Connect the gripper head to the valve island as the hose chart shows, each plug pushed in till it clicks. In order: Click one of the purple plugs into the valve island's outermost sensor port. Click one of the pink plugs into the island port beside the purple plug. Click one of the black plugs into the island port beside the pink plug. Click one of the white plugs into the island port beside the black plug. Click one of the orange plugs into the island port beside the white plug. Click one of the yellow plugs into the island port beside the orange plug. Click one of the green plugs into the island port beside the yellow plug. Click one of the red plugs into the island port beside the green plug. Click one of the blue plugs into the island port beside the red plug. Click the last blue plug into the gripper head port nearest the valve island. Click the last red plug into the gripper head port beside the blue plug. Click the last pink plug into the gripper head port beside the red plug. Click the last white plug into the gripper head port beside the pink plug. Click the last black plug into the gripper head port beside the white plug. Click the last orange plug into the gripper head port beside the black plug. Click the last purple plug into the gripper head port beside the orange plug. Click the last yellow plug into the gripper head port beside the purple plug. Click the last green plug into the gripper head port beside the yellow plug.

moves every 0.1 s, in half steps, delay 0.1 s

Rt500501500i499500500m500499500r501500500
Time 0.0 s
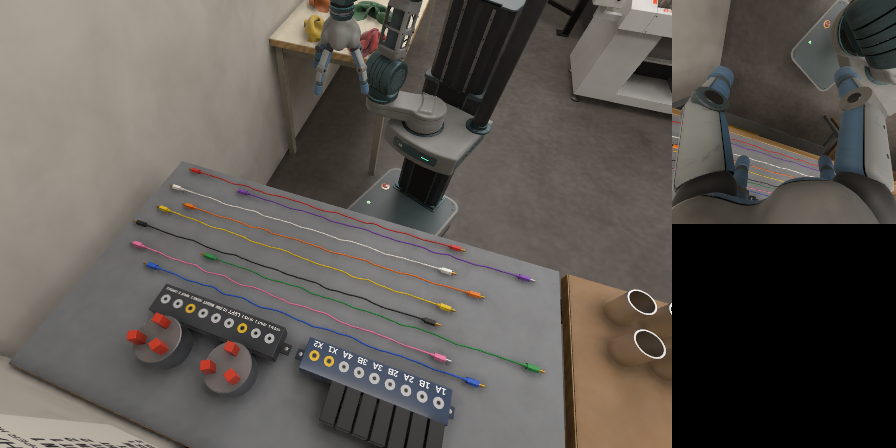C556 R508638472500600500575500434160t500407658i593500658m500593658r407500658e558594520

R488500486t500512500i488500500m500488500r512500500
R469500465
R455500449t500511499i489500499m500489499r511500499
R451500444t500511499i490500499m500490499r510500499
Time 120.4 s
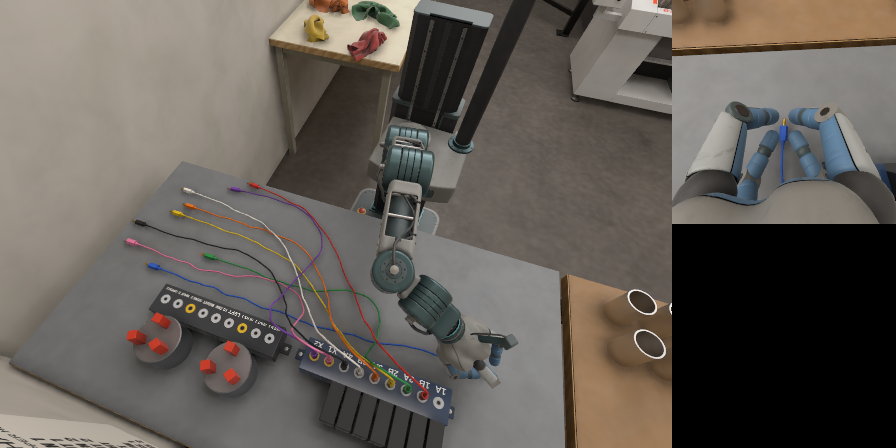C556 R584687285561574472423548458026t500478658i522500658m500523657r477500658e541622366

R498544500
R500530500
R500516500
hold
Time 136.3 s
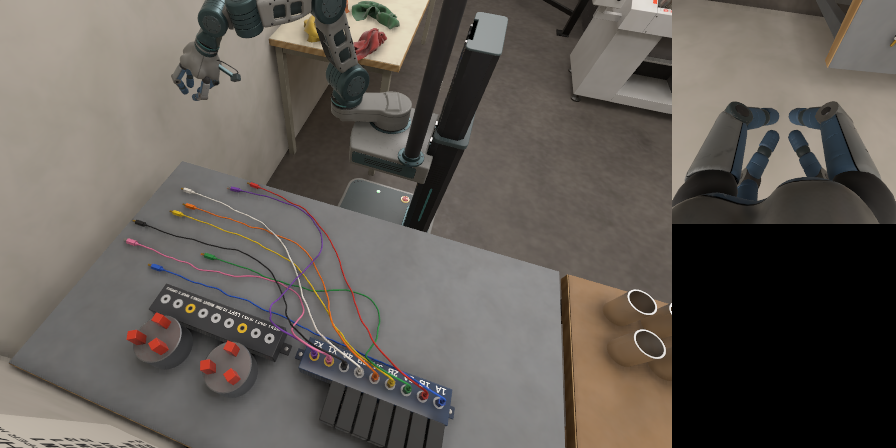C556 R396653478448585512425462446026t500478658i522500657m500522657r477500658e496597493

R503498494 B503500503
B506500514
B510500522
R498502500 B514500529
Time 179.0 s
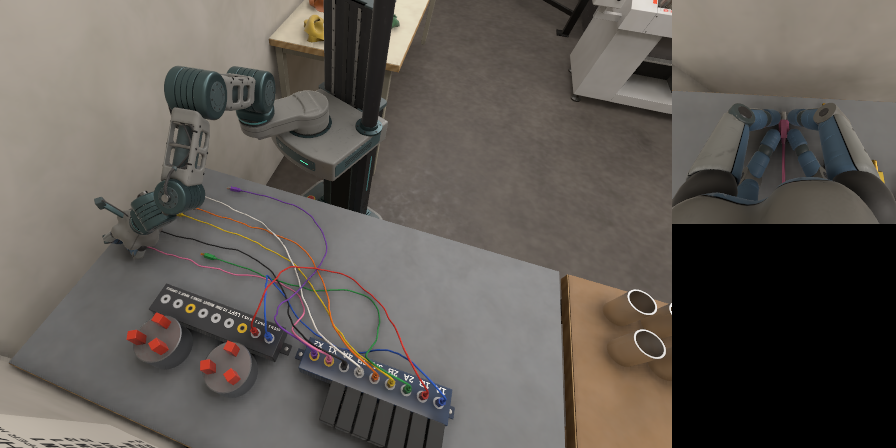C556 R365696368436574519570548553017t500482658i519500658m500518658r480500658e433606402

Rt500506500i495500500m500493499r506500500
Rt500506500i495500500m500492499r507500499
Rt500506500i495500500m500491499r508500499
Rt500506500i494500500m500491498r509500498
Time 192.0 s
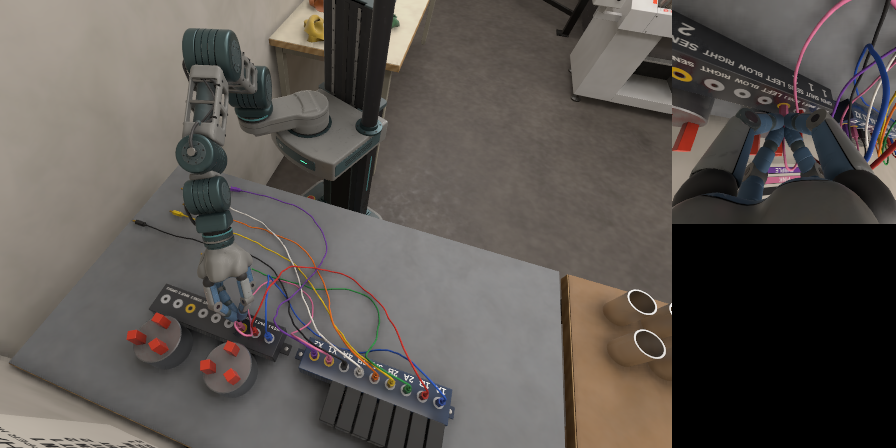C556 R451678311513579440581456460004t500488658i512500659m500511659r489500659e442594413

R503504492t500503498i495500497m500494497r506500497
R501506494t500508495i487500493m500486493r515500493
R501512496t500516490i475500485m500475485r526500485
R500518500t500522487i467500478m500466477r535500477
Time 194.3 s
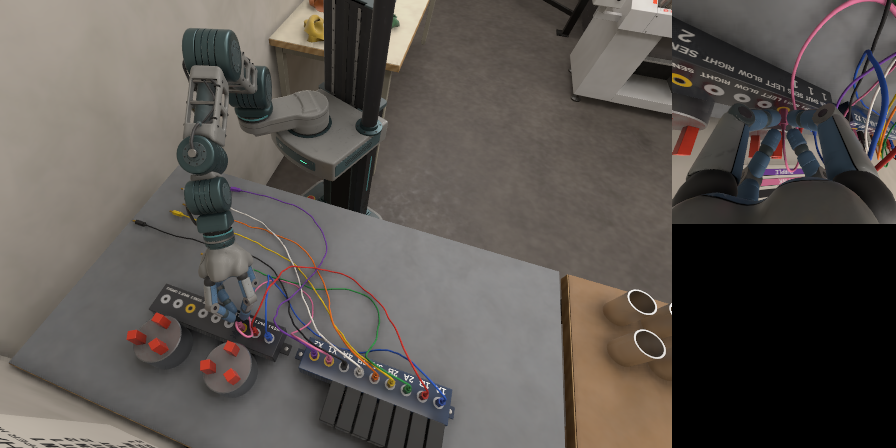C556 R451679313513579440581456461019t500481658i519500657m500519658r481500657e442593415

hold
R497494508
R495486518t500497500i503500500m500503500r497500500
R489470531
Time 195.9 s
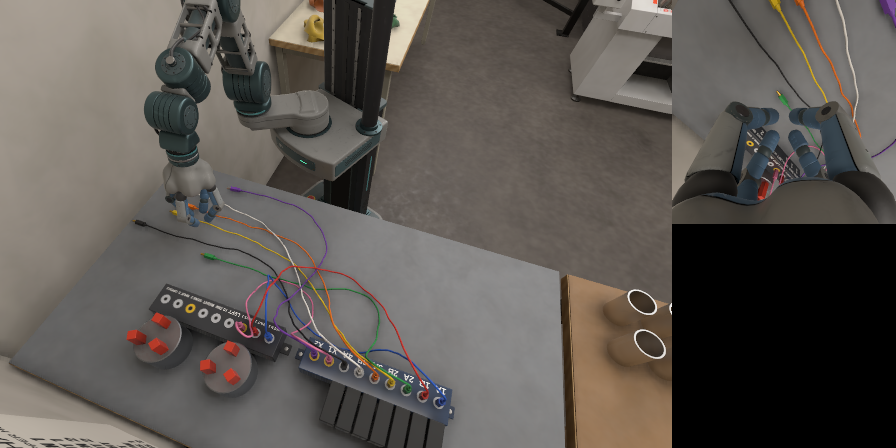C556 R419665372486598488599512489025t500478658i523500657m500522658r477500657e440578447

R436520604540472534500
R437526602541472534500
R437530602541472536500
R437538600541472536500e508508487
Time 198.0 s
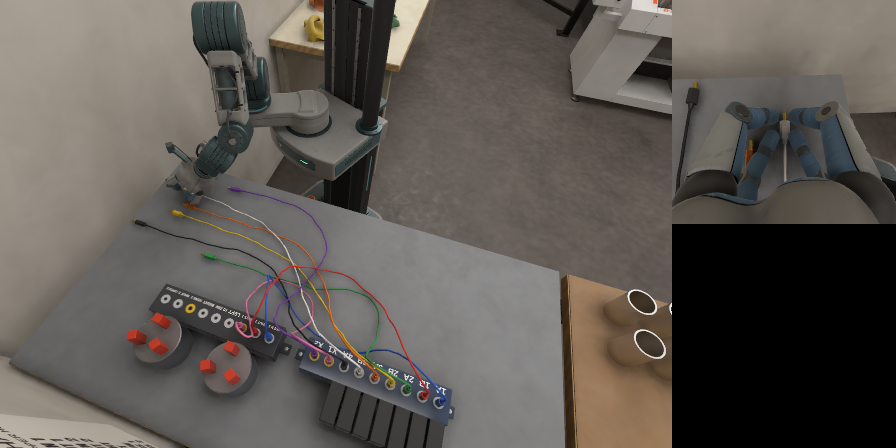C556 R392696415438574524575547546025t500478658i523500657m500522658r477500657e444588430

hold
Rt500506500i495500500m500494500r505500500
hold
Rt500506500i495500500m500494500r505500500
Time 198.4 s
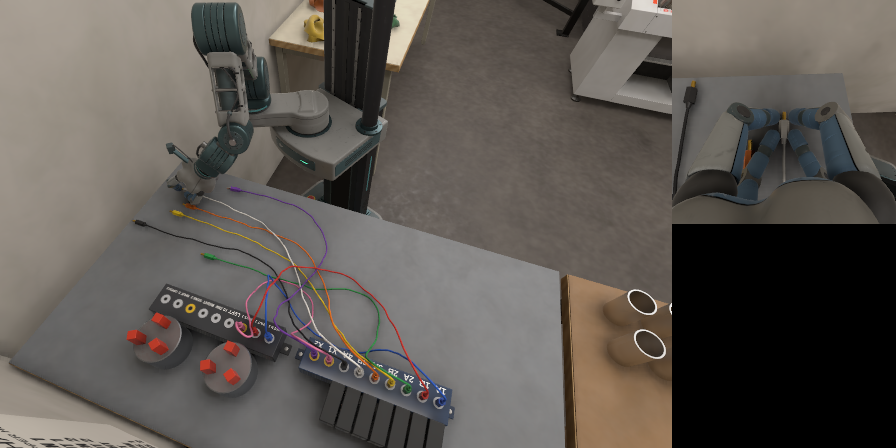C556 R392696415438575524575547546018t500482658i519500657m500519658r480500658e444588430

Rt500506500i495500500m500493499r505500500
Rt500506500i495500500m500493499r506500500
Rt500506500i495500500m500492499r507500499
Rt500506500i495500500m500492499r508500499
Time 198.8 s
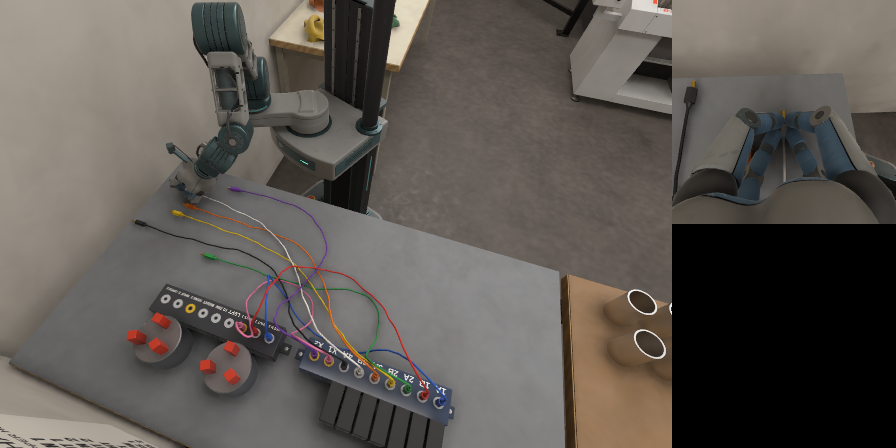C556 R392696415438575524575547546008t500489658i514500658m500516659r481500659e444588430

Rt500506499i495500500m500491498r510500498
Ri494500499m500490497
R500500500i493500499m500490497r512500497
R498498500t500502499i495500499m500492497r510500497
Rt500501498i496500498m500493496r509500496
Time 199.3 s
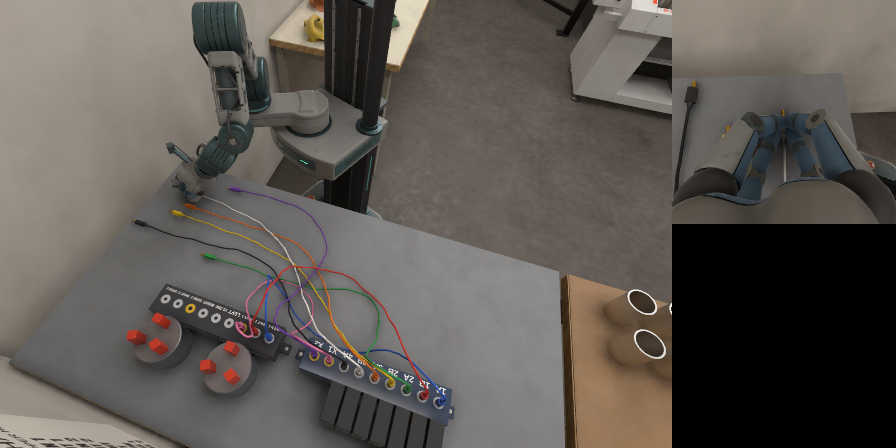C556 R393695415438575524575547546005t500491659i512500659m500515661r483500661e444588430

Rt500499499i498500498m500495497r507500496
Rt500497499i500500498m500498497r504500497
hold
Rm500497497r505500497
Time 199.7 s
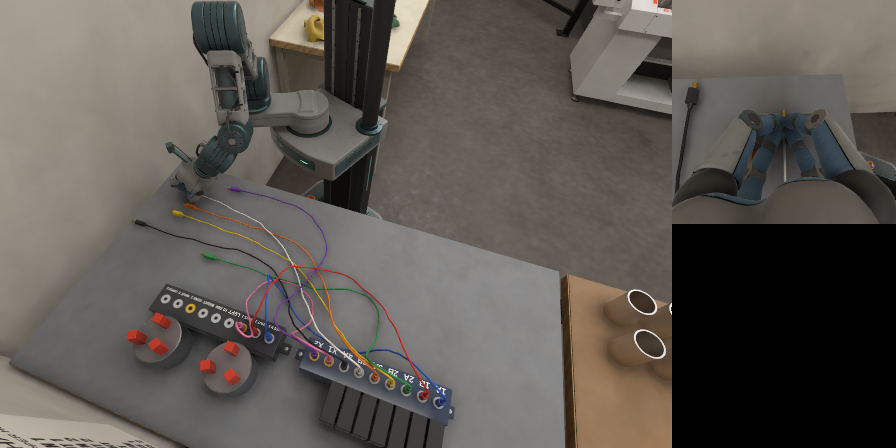C556 R392695415438575524575547546007t500489658i513500659m500515660r484500660e444588430

Rm500496497r506500496
R500494500m500495497
R500488500m500494497r506500496
R502478500r507500496
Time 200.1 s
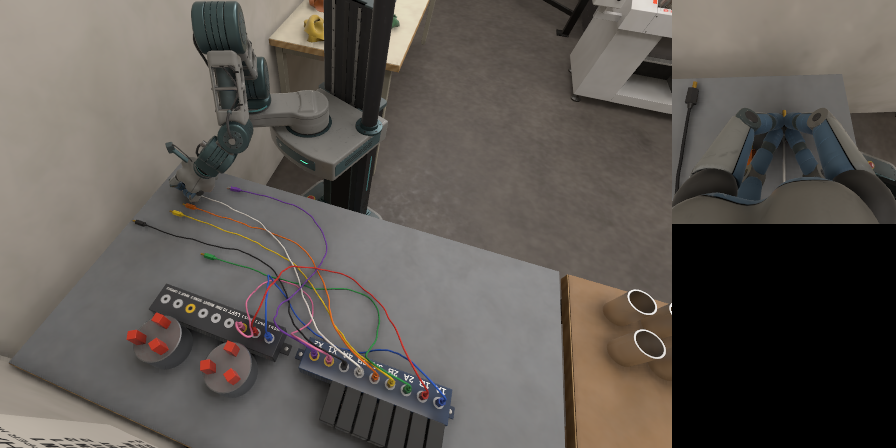C556 R392695415438575524575547546008t500488658i513500658m500515658r485500659e444587431

R502470500m500493497
R504466501m500492496r508500496
R502466498r509500496
R502478500m500491496
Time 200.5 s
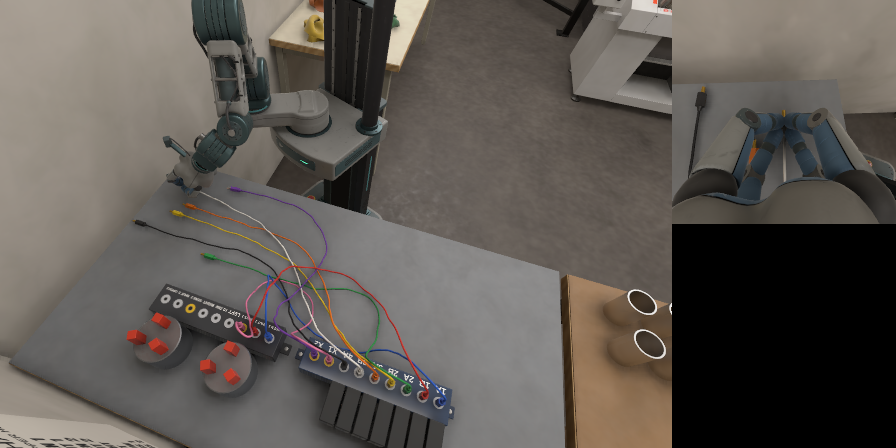C556 R393688415438575524575547546008t500488658i513500658m500515658r485500658e445583436

R500492500r510500496
Rm500490496
Rr511500495
Rm500489495r512500495
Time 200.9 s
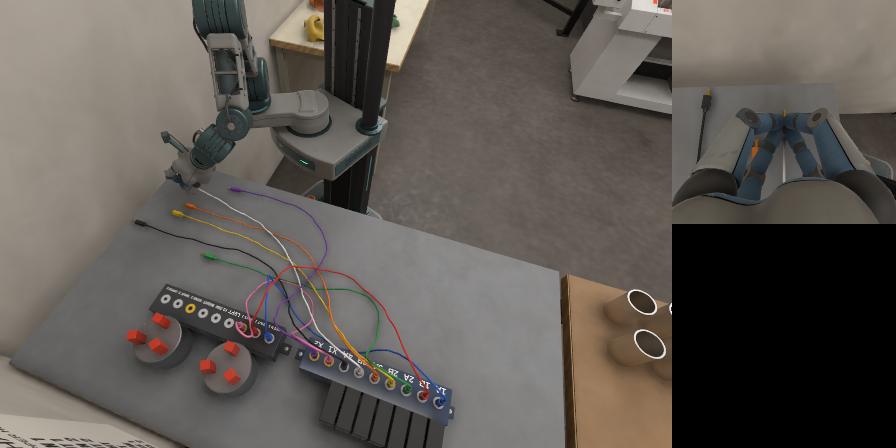C556 R393687415438575524575547546008t500488658i513500658m500515659r485500659e445583436

Rm500488494r512500494
R503496494r513500494
R512486475495504495500m500487494
R523476451486508488500r514500493
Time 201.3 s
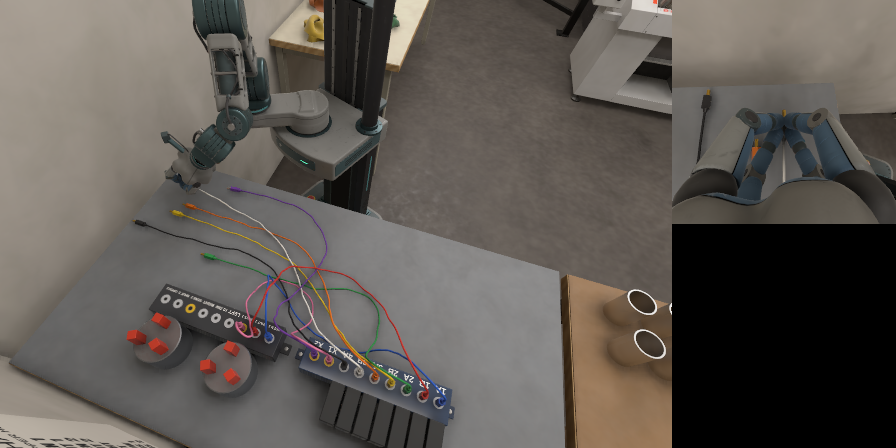C556 R394686414438575524575547546008t500488658i513500658m500515659r485500659e445583437

R537468425473514478500m500486494
R546466408464520469500m500486493
R549468398459522464500m500485492r515500492
R550472394457524463500
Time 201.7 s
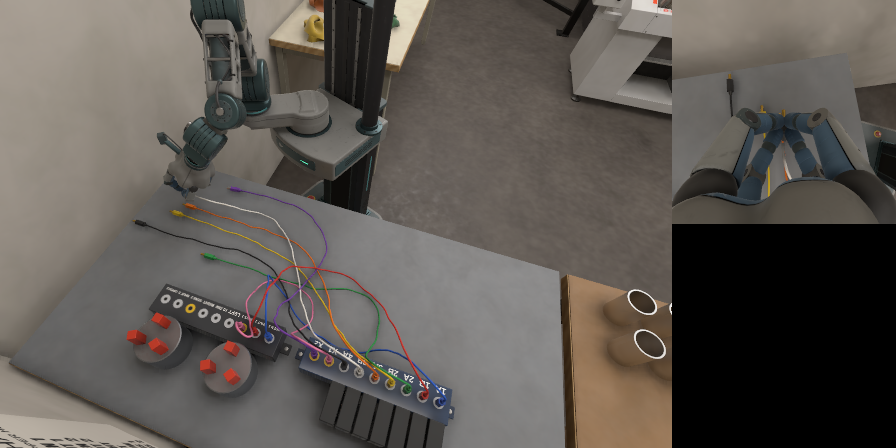C556 R402680397455588513587541527008t500488658i513500658m500515659r485500659e442580442

R549476396457524463500m500485492r516500492
R551480398457522463500m500484491r517500491e480506515
R551482398455522461500
R549486400455524461500m500483491r517500490
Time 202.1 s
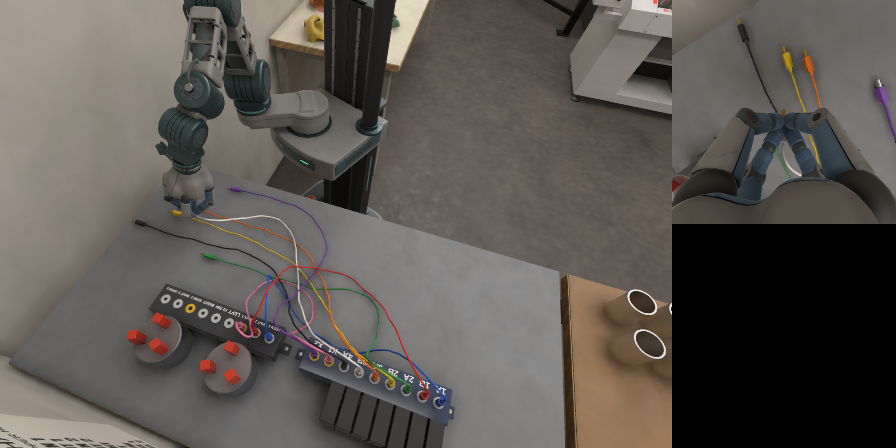C556 R413675374479597490598521502008t500488658i513500658m500514659r485500659e439580444

R549490398453524461500m500483491r518500490
R551494398453524461500m500483490
R551494402453524461500m500482490r519500490
R551498400455522461500r519500489
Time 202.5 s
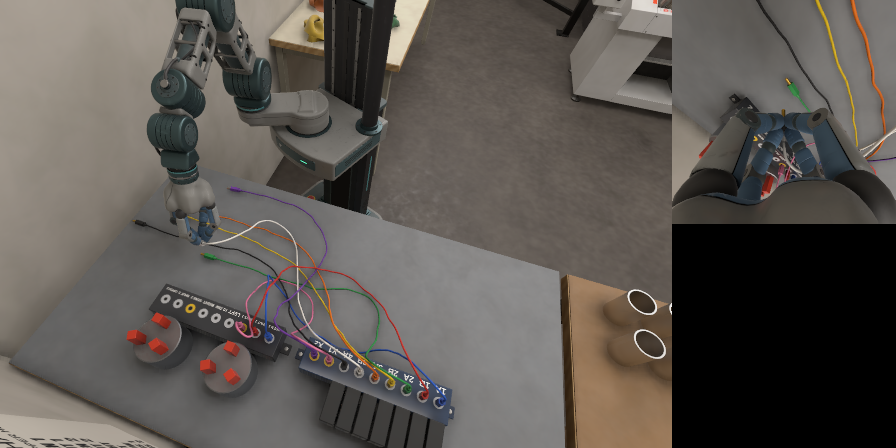C556 R424673353500592461598492482007t500488658i513500658m500514659r485500659e435582441

R551504400455522461500m500482489r520500489
R553510401453524461500m500481489r520500489
R551516402455524463500r520500488
R548522408460520466500m500481489r521500488
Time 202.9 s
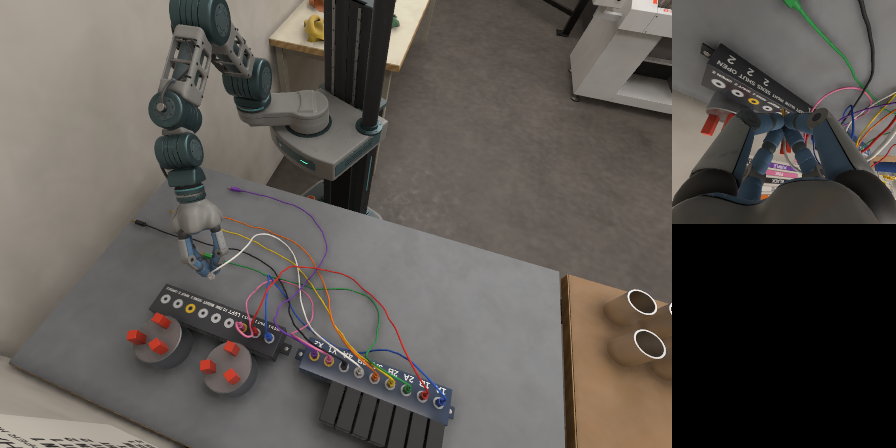C556 R435674331514574434588460474007t500488658i513500658m500514658r485500659e434588432

R537526425471514476500m500480488r521500487
R528528444482508485500r522500487
R517528464491504495500
R509526477m500479488
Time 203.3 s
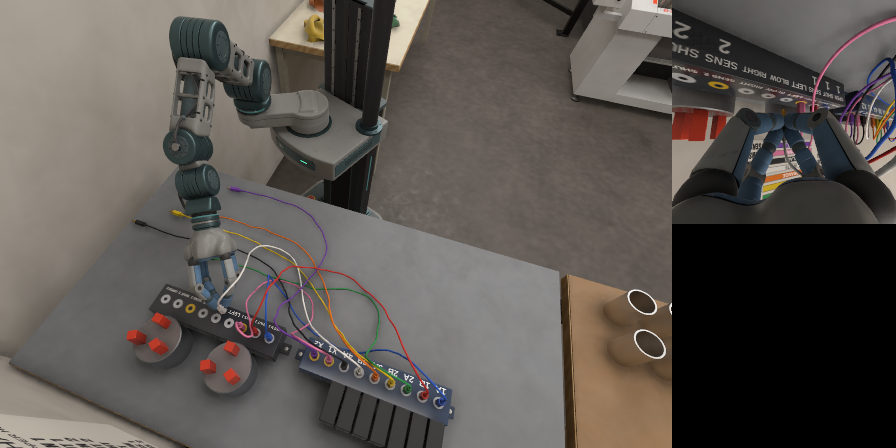C556 R443678316517559421578443475007t500488658i513500658m500514658r486500658e435595421

R503516490m500479487r523500486
Rm500478487
hold
Rm500478486r524500485
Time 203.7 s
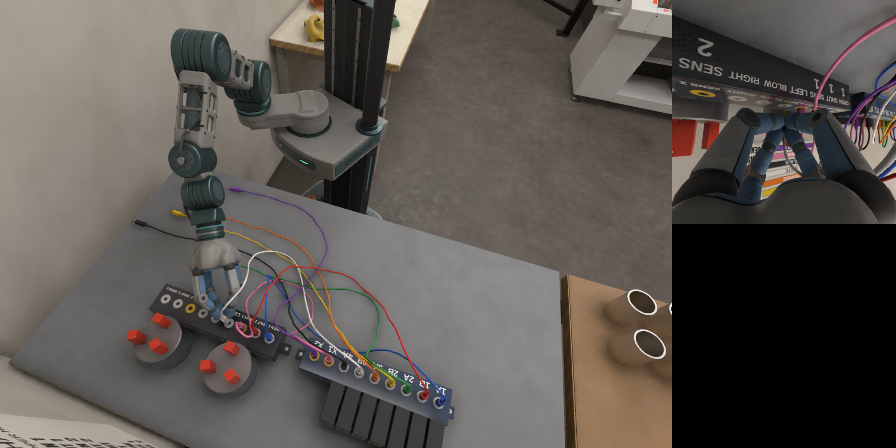C556 R443681314517558420578443475007t500488658i513500658m500514658r486500658e435596419

Rm500477486
R500502502500500498500r525500485
R500504502501500494500m500476485r525500484
R498504502r526500484
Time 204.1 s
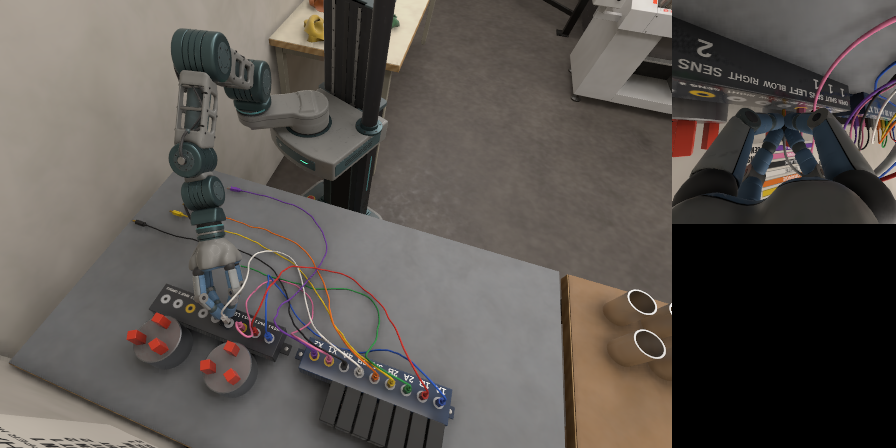C556 R443681314517558420578442475008t500488658i513500658m500514658r486500658e435596419

R498504500m500475485
R500504500r526500484
R500506500m500475484r527500483
R500506500m500474484
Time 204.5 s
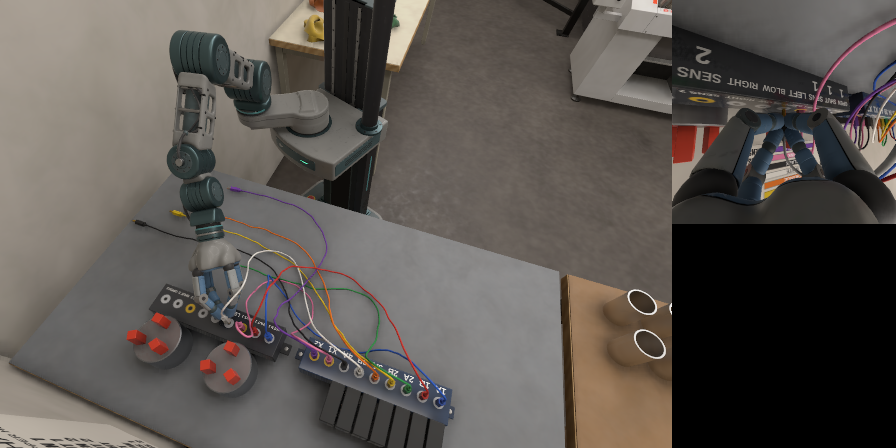C556 R443682314518558420577441475008t500488658i513500658m500514658r486500658e434597419

R500504500r528500483
R500504500m500474483r528500482
Rm500473483
hold
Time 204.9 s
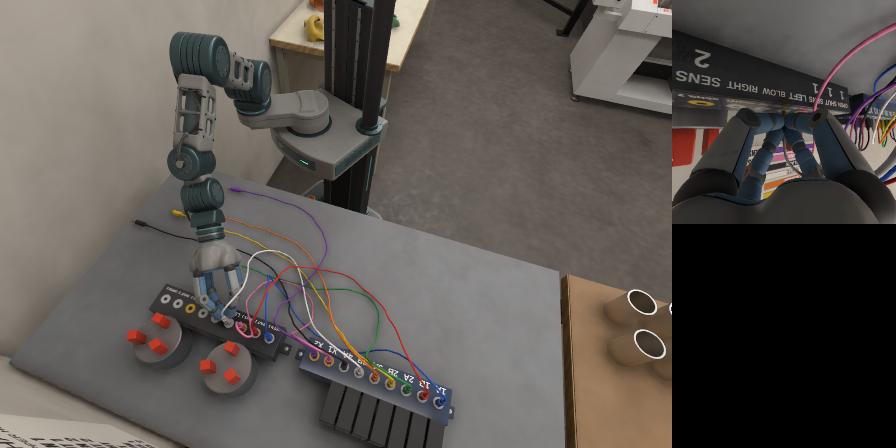C556 R443683314518558420577441475007t500488658i513500658m500514658r486500658e434597418

Rm500472482r529500481
hold
R500504502
R500508502m500471481r530500480
R500514502
R500520500
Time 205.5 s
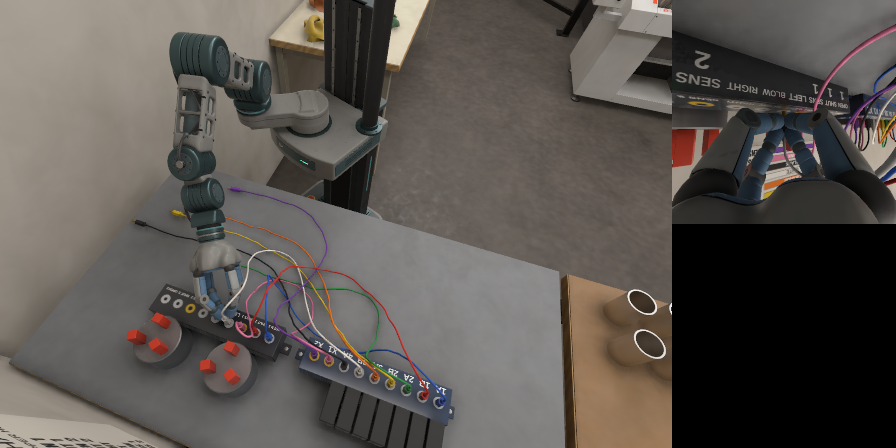C556 R443683314518557420577441475007t500488658i513500658m500514658r486500658e434598418

R500524502m500470481r531500479
R500524502506500501500m500470480
R500524502512500502500
R500522500528500504500m500469480r532500478
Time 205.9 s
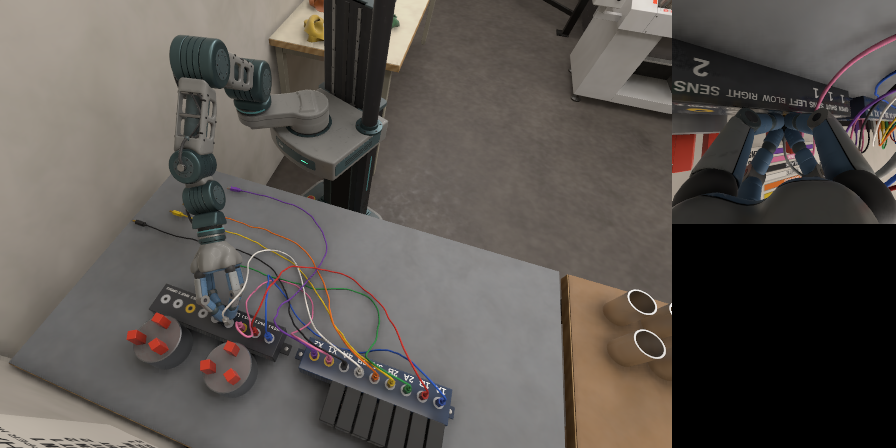C556 R443685314518557420577441475007t500488658i512500658m500514658r486500658e434598417

R500520500541500508500m500469479
R500514500549500511500
R500510502549502511500m500468478r533500477
R499510504537502507500
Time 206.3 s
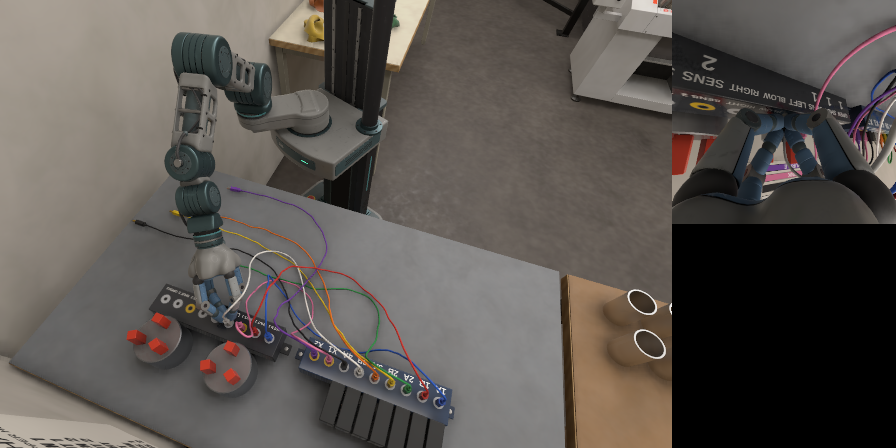C556 R443685313516573434579451464007t500488657i512500657m500514658r486500658e436596414

R499508506522502503500t500505500i495500500m500483491r518500490
R499506506m500494497r507500497
R499502506506500501500t500506499i494500499m500496498r504500498
R499500504t500507499i492500499m500497499r503500499
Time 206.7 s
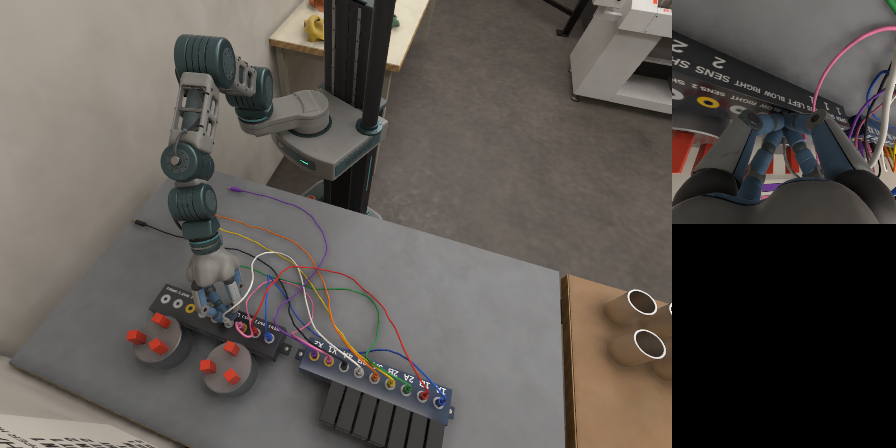C556 R443685314513583446580459456007t500490659i511500659m500516659r484500659e439595412

R500498502t500508499i492500499
Rt500508498i491500498
R500498500t500510495i486500493m500488495r512500495
R500500500t500518489i475500484m500478488r523500488
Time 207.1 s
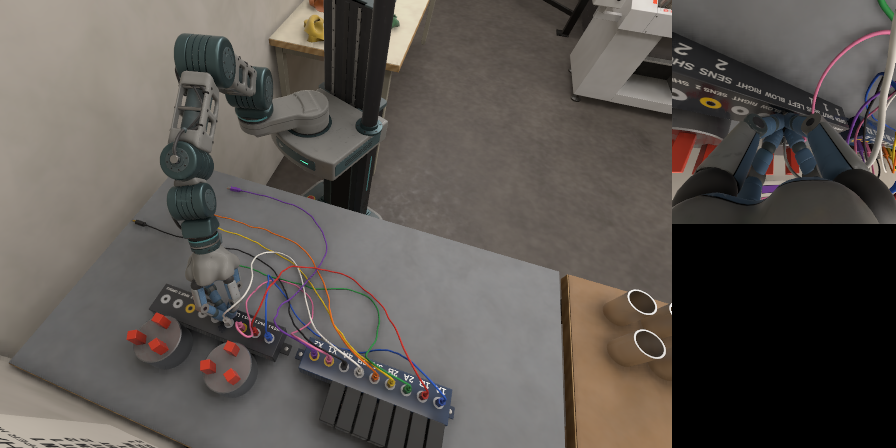C556 R443684315513584447581460456004t500491661i510500661m500514658r486500659e439595412

Rt500524484i465500475m500470481r531500480
Rt500525484i464500474m500470480r531500479
Rm500472481
Rt500516489i474500482m500480487r521500486
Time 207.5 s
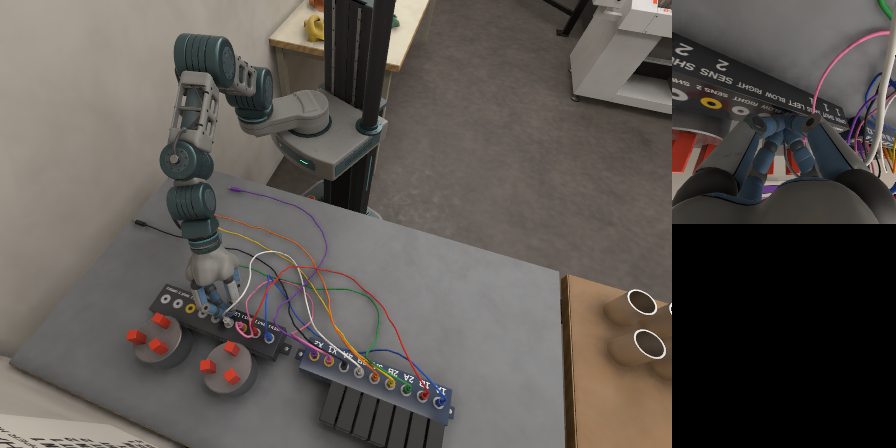C556 R443684315513584447581460456000t500492659i510500660m500509657r490500657e439595412

R499498504t500502495i493500492m500496496r506500495
R499492508t500491498i507500497m500508501r494500500
R498484512498500500500t500501500i496500499m500497501r504500501
R499474506490500501500t500505500i493500499m500497501r504500501e496496526
R501470496482500499500t500505500i494500499r505500500e496494530
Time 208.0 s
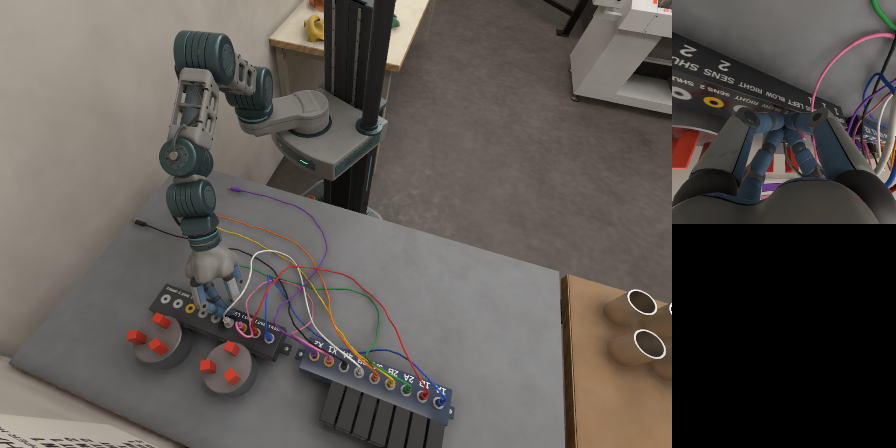C556 R443682316513583446581460457004t500488658i512500659m500511658r488500658e438593415

R501478492486498500500t500508499i491500498m500493499r508500499
R503492490494498499500t500509499i490500498m500492499
R504500486t500509498r510500498
R502502488t500509496i489500495m500491496r510500495
